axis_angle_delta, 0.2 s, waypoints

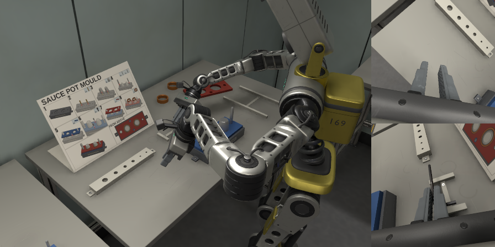R 526 -52 63, 27 78 -56, 90 -41 -13, 5. L 418 302 184, 46 10 -88, 21 -98 0, 20. Base. Camera 76 1055 944, 28 -75 -60, -94 -35 1

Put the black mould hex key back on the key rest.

right position: 0.2 0.1 -2.8; rotation: 0.03 -0.96 0.28 7.1; gripper: 0.0
left position: 0.0 0.0 0.0
base: 0.0 0.0 0.0
